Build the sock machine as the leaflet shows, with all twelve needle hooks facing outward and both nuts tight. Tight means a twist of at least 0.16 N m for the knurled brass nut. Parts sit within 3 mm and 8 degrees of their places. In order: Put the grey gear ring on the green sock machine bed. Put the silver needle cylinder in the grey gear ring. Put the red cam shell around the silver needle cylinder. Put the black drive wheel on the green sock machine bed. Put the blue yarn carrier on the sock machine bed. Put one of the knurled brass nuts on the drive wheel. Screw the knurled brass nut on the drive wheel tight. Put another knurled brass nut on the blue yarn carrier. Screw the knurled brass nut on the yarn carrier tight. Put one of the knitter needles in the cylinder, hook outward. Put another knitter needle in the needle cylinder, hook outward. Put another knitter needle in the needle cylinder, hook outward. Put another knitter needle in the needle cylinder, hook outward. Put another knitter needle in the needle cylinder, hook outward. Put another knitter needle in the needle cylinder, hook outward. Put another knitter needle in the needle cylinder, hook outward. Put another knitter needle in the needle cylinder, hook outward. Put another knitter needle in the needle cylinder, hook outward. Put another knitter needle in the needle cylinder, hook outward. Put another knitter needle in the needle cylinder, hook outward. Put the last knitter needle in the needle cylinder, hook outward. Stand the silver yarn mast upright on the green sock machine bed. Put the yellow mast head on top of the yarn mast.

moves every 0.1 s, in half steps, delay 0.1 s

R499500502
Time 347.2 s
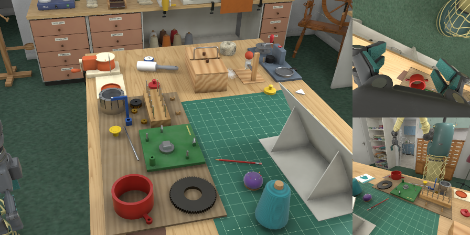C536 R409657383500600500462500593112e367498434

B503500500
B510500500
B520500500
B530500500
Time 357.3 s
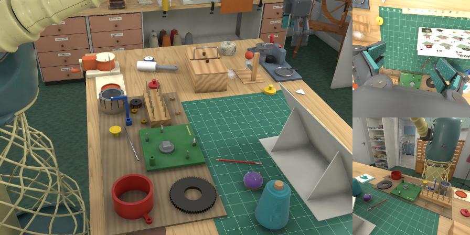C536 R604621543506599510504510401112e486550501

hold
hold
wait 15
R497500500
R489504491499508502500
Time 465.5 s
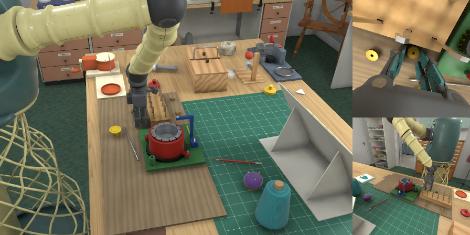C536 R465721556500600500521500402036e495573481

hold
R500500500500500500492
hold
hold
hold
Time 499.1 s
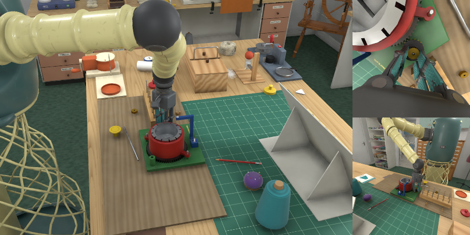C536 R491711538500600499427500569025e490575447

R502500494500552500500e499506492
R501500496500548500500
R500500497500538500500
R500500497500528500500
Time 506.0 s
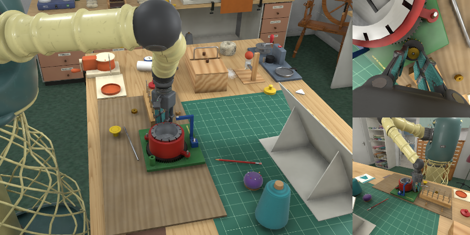C536 R491711538500600500421500562026e491575448

R501502496500550500500
R501502496500552500500e499508489
R501502496500550500500
R500502497500540500500
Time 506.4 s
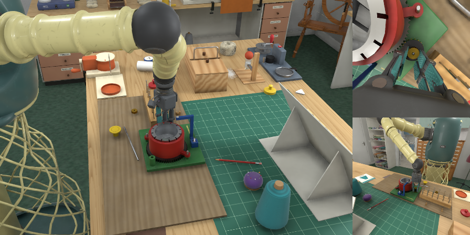C536 R492711537500600500455500589026e490576445

R498502499500526500500
R498502499500514500500
hold
hold
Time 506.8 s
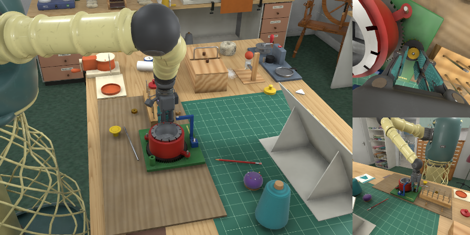C536 R492711536500600500471500596026e490576445

hold
R497500503500498500515
R497500503500498500507
hold
hold
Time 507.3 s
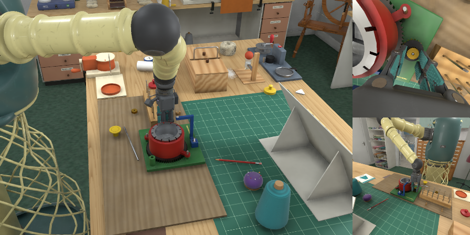C536 R492711537500600500470500595040e490576445

R500498500500498500500
R499498502500482500500e500504497
R497500503500464500500
R496500507500444500500
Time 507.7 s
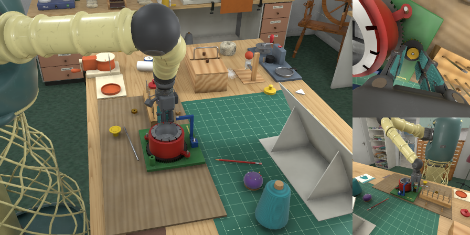C536 R492711537500600500462500592033e490576445

R495500509500430500500e502494513
R492498509500424500500
R491500508500424500500e501494511
R492498506500424500500
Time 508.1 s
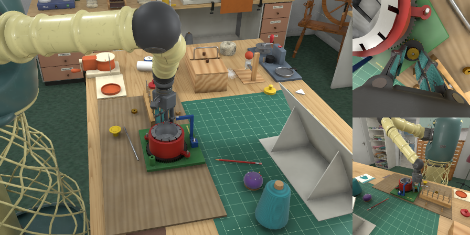C536 R491711538500600500421500561033e491575448

R489500504500424500500e502494510
R489500504500424500500
R489502504500424500500e502494507
R489500501500424500500
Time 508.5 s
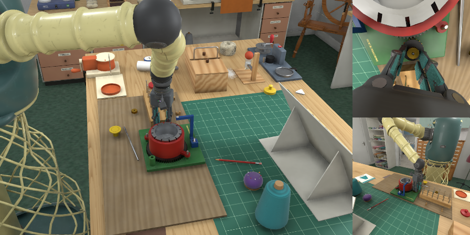C536 R489711539500600500400500509033e491573450

R490498499500424500500e499492504
R490498499500424500500
R490500496500424500500e499492504
R491498495500422500500
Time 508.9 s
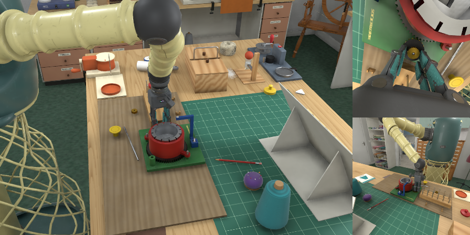C536 R487711539500600500409500460033e491572451

R491500492500422500500e499492502
R492500493500424500500
R494500492500424500500e498492499
R497498492500424500500
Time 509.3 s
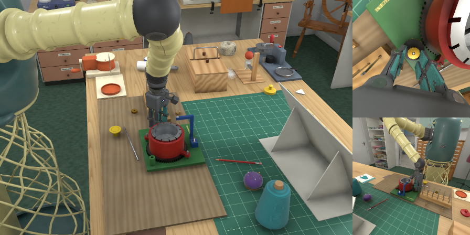C536 R485711538500600500452500412033e490569452

R498498490500426500500e497490497
R498498493500442500500
R497500495500460500500
R497500497500478500500
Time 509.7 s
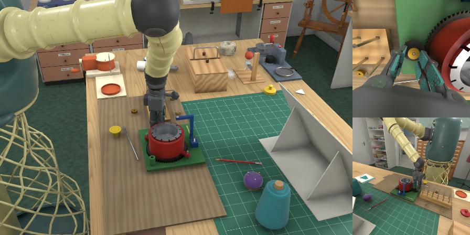C536 R485711536500600500495500400033e490567452

R498500499500494500488
R500500500500500500500
hold
hold
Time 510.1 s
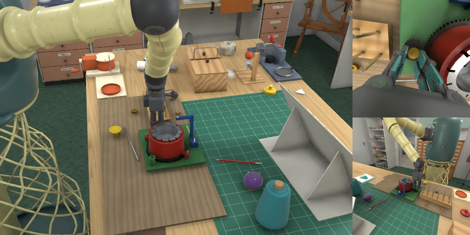C536 R484711535500600500504500400026e490566452

R500500503500502500500
R499500504500512500500
R500500506500524500500e501508496
R501500508500536500500
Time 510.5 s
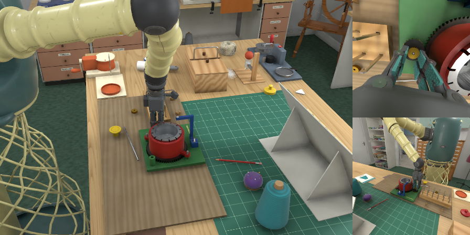C536 R484711536500600500495500400026e490567452

R501500508500546500500
R501500508500552500500e501508498
R501500508500552500500
R502500507500552500500
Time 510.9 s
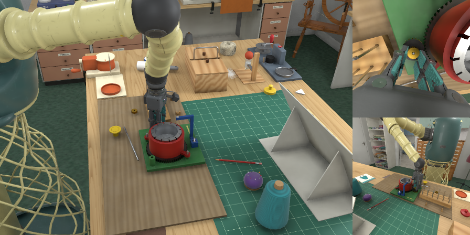C536 R485711537500600500464500407026e490568452

R503500508500552500500e503510497
R503500508500552500500
R505500507500550500500
R505500507500550500500e501510496
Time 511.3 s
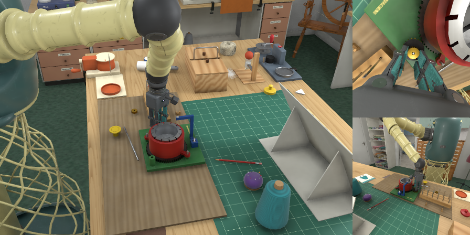C536 R486711538500600499429499430026e491570452

R506500505500552500500
R505500504500550500500
R505500504501550498500e501508496
R505500504500550500500
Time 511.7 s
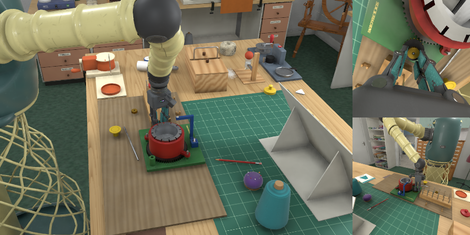C536 R487711539500600500408500462026e491572451

R506500502500552500500
R506500502500552500500e501510493
R504500501500550500500
R506502500500550500500
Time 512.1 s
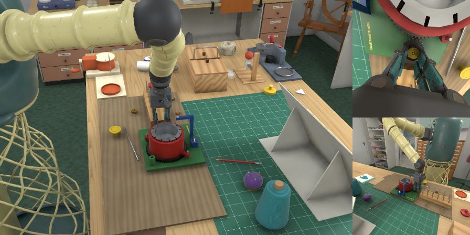C536 R488711540500600500400500495026e491573451

R506502500500552500500e498508493
R506502500500550500500
R504502498500550500500e499508492
R504502498500552500500
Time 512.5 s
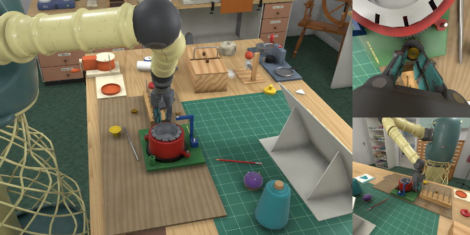C536 R490711539499600500405500532026e491574449

R503502497500550500500e501508490
R503502497500550500500
R503502497500552500500e498508490
R501502496500552500500
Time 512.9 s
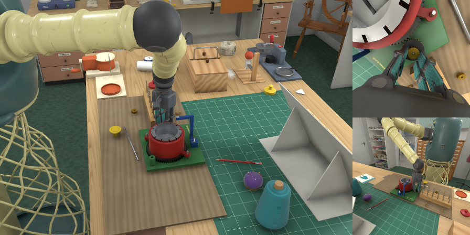C536 R491711538499600500424500565026e491575448

R501502496500550500500e499508489
R500502494500550500500
R500502494500550500500
R498502496500540500500e499508492
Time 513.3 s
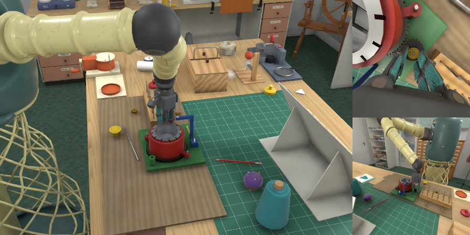C536 R492711537500600500454500589026e490576446

R497502497500526500500
R497502500500514500500
hold
hold
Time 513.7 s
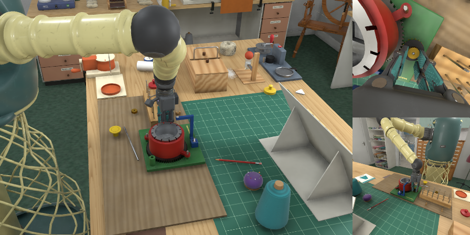C536 R492711537500600500470500596026e490577444

R496500502
R496500502500500500515
R496500502500500500507
hold
hold
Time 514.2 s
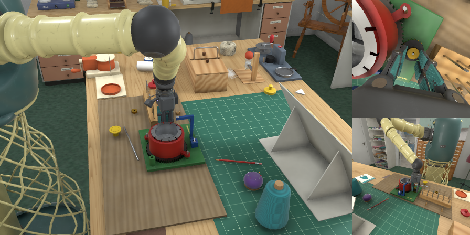C536 R492711537500600500471500596033e490577444

R499500502500496500500
R499500502500482500500
R499498504500464500500e500498506
R496498507500444500500
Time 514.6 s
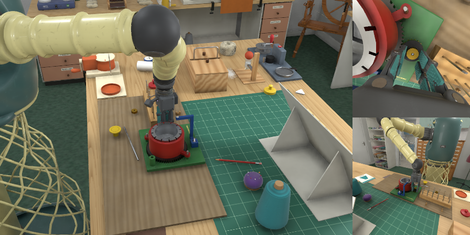C536 R492711537500600500465500594033e490576445

R494498510500430500500e502496513
R492498509500424500500
R492500506500424500500e502494513
R492500506500424500500
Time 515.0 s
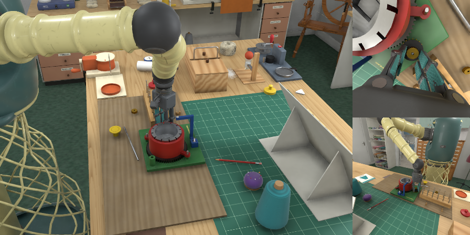C536 R491711538500600500426500567033e490575447

R489500506500424500500e501494511
R489498504500424500500
R489500501500424500500e500494506
R489498501500424500500
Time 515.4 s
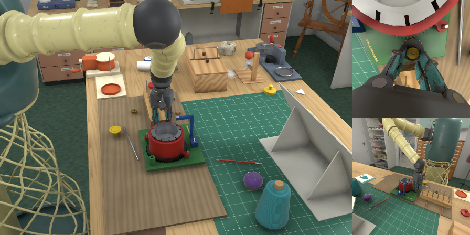C536 R489711539500600500401500516033e491574450

R490500499500424500500e500492506
R491500498500422500500
R490500496500422500500e499492504
R491498495500424500500
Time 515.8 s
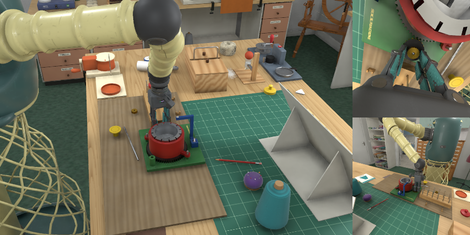C536 R487711539500600500409500459033e491572451

R491500492500424500500e499492502
R492500493500424500500
R494500492500424500500e497492500
R495498490500424500500
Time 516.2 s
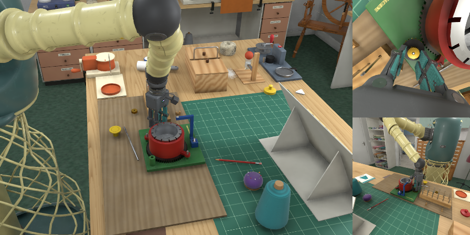C536 R485711538500600500452500412033e490569452

R497498492500426500500e497490497
R498498493500440500500
R500502494500460500500
R500500497500480500500
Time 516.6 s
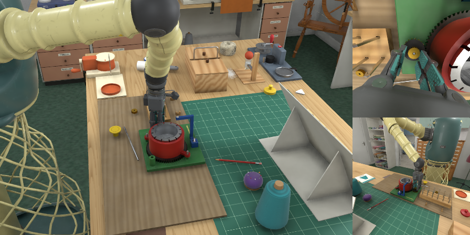C536 R484711536500600500498500400033e490567452

R500500500500494500488
hold
R499500502
hold
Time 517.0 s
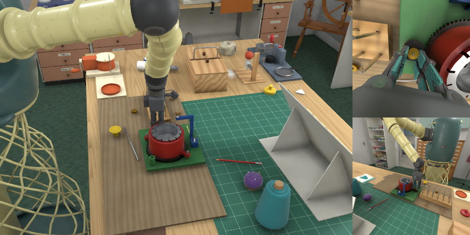C536 R484711535500600500504500400025e490567452

R497498503500502500500
R499498504500512500500
R498498506500524500500e503508497
R499498507500536500500
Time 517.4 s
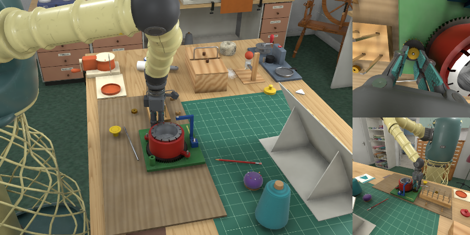C536 R484711536500600500495500400024e490567452

R499498510500546500500
R499498510500550500500e501508498
R501498508500552500500
R501500508500552500500
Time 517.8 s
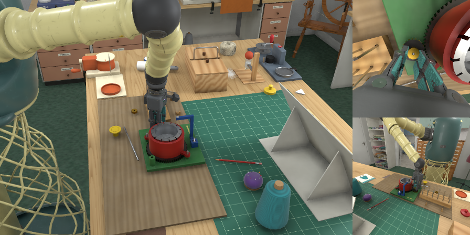C536 R485711537500600500460500408024e490569452

R502500510500552500500e503510497
R503500508500552500500
R502498507500552500500
R502500507500550500500e500508494
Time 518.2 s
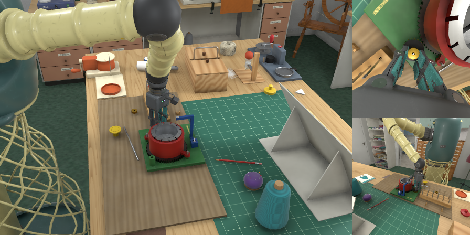C536 R486711538500600499428499430024e491570452

R502500507500550500500
R503500505501552498500
R503500505503552500500e501508493
R505500504500552500500
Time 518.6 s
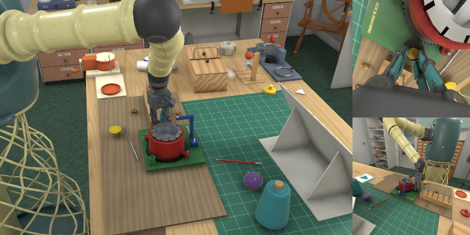C536 R487711539500600500408500462024e491572451

R505500504500552500500e501510493
R505500504500550500500
R505500504500550500500
R506500502500552500500e501508493
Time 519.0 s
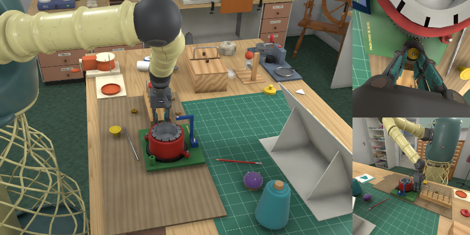C536 R488711539500600499400500499024e491573451

R504500501500552500500
R504500501501552498500
R504500501501552498500e499508489
R504500498500552500500
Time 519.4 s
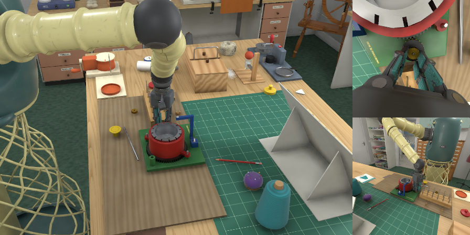C536 R490711539500600500407500537024e491574449

R504500498500552500500
R504500498500550500500e498506490
R503500497500550500500
R503500497500552500500
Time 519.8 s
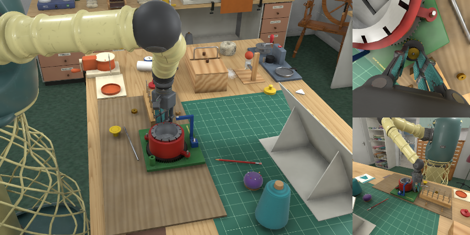C536 R491711538500600499424500565024e491575448

R503500497500552500500e499508489
R501500496500552500500
R500500497500550500500
R500500497500540500500e499506492
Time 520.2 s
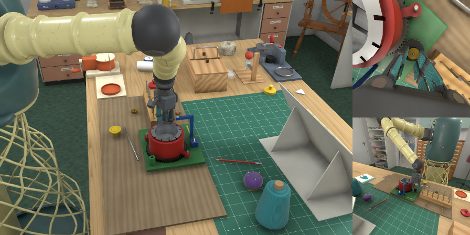C536 R492711537500600500454500589024e490576445

R498500499500528500500
R497500500500514500500
hold
hold
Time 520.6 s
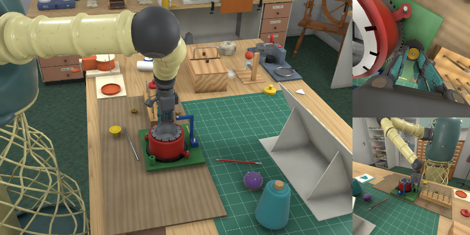C536 R492712537500600500470500595024e490577444

R497500503500500500515
R497500503500500500508
hold
hold
R499500502500492500500
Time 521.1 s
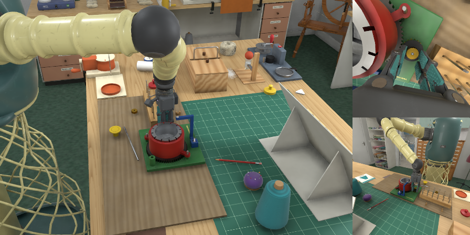C536 R492712537500600500470500595033e490577444

R499500502500476500500
R496500505500458500500e500498506
R496500507500442500500
R493498508500434500500e502496510
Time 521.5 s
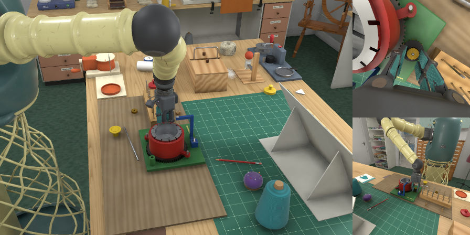C536 R491712538500600500449500586033e490576446

R493498508500432500500
R493500508500430500500
R492500506500430500500e501494511
R490498505500430500500
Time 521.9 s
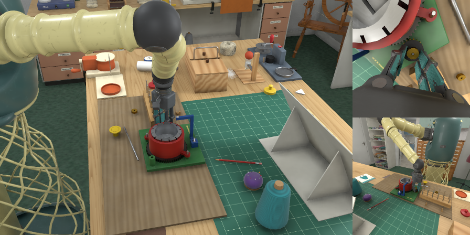C536 R490712539500600500417500555033e491575448

R489498504500430500500e500496506
R490500502500430500500
R489502501500432500500
R492500501500440500500e500494506
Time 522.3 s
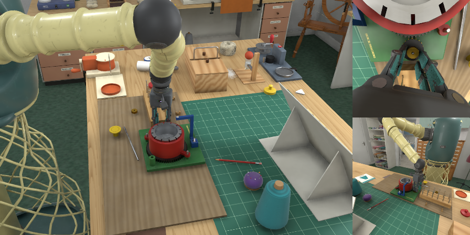C536 R488712539500600500400500506033e491574450

R493500502500454500500
R496500499500472500500
hold
R500500500500498500483
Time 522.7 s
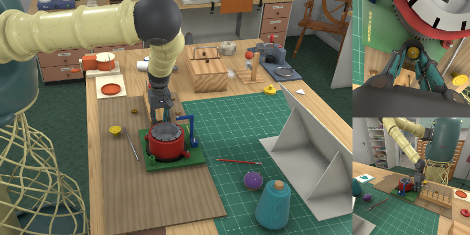C536 R487712540500600500404500471033e491572451

hold
hold
hold
hold
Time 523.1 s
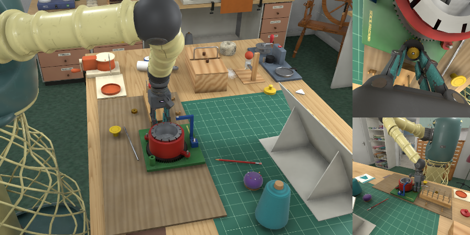C536 R487712539500600500405500470027e491572451

hold
hold
hold
hold
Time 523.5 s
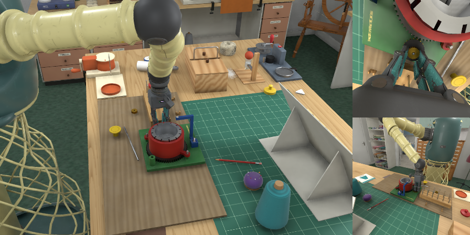C536 R487712540500600500405500470024e491572451

hold
hold
hold
hold
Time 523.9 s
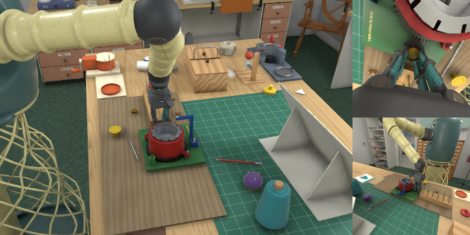C536 R487712540500600500405500470025e491572451

hold
hold
hold
R499498502500508500500
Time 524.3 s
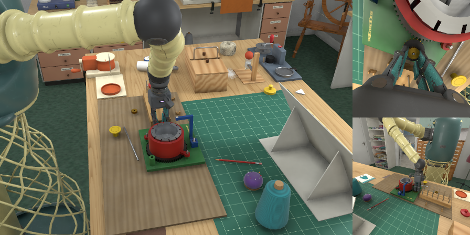C536 R487712539500600500405500470024e491572451

R502498501500516500500
R502498501500524500500
R502500501500530500500e500508494
R502500501500532500500
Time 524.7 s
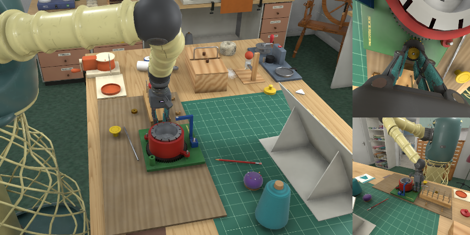C536 R488712540500600500401500485024e491573451

R503500500500532500500
R502500501500526500500
R500500500500518500500
hold
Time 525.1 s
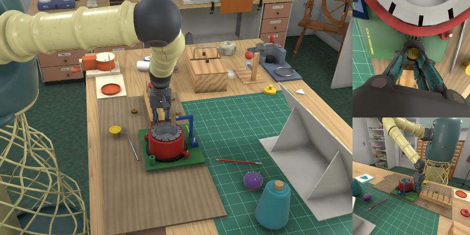C536 R488712540500600500400500503024e491573451

R499500502500504500500
hold
hold
R499500502500508500500e501506493
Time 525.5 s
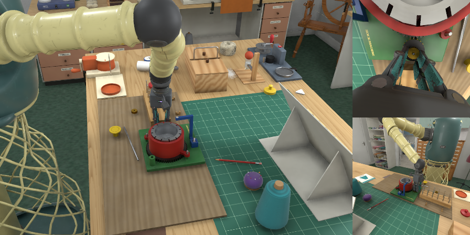C536 R488712540500600500400500504024e491573451

R500498500500516500500
R502498501500524500500
R503498500500530500500
R503498500500532500500
